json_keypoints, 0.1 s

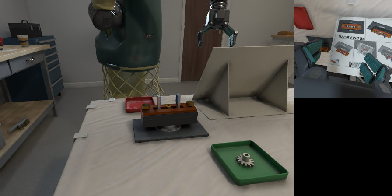R 611 83 257, 32 -29 -90, 62 79 -3, 112. Base. Camera 1127 -552 334, -80 46 -37, 51 86 -1
{"arm": {"points": [572.6, 117.8, 365.0, 570.2, 31.2, 258.9, 651.7, 134.8, 254.5]}, "base": [0.0, 0.0, 0.000]}

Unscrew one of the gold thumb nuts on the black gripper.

{"arm": {"points": [573.3, 119.1, 364.8, 571.3, 32.7, 258.7, 653.1, 136.2, 254.8]}, "base": [0.2, 0.0, 0.000]}
